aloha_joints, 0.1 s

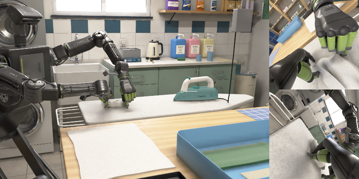R joints 74 4 -78 57 128 -66 -101, 480 153 23, 7 49 -87, -66 67 33, 0, tips 15 43 126, 16 57 127, 6 45 63, -10 43 56, -22 42 51. L joints -60 139 36 92 127 -22 -20, 556 221 18, 1 2 -100, -74 68 1, 22, tips 15 -22 124, 15 -73 126, 7 -44 71, -10 -40 65, -21 -40 57. Torso joints 378. Camera 1248 -1046 462, -44 87 -24, 89 45 1
[-1.052, 2.424, 0.620, 1.605, 2.222, -0.387, -0.351, 0.23, 0.015, -0.022, 0.124, 0.015, -0.073, 0.126, 0.007, -0.044, 0.071, -0.010, -0.040, 0.065, -0.021, -0.040, 0.057, 1.290, 0.074, -1.365, 0.998, 2.236, -1.148, -1.759, 0.00, 0.015, 0.043, 0.126, 0.016, 0.057, 0.127, 0.006, 0.045, 0.063, -0.010, 0.043, 0.056, -0.022, 0.042, 0.051, 0.378]

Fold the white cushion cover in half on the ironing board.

[-1.055, 2.427, 0.622, 1.602, 2.222, -0.386, -0.350, 0.23, 0.015, -0.021, 0.125, 0.015, -0.072, 0.126, 0.006, -0.044, 0.073, -0.010, -0.040, 0.066, -0.021, -0.040, 0.059, 1.290, 0.074, -1.365, 0.997, 2.235, -1.148, -1.760, 0.00, 0.018, 0.069, 0.116, 0.021, 0.032, 0.117, 0.006, 0.045, 0.063, -0.010, 0.044, 0.056, -0.021, 0.042, 0.051, 0.378]
